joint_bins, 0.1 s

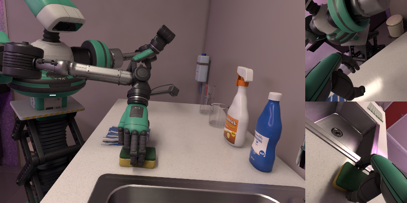R joints 102 -3 -99 53 -117 92 -78, 633 13 23, -1 0 -100, 70 -72 0, 56, tips 15 10 125, 24 81 125, 6 80 126, -10 40 66, -22 39 59. L joints -41 101 70 114 143 -109 -90, 308 287 177, 0 0 -100, 73 68 1, 42, tips 15 -18 125, 24 -75 125, 7 -75 125, -10 -40 66, -21 -39 60. Torso joints 228. Camera 1009 -329 304, -68 69 -24, 70 71 7

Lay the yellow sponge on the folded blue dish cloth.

129 128 129 128 129 129 127 88 128 130 128 128 127 128 128 127 128 128 128 128 128 128 128 128 128 128 128 128 128 128 112 128 128 128 128 128 128 128 128 128 128 128 128 128 128 128 128
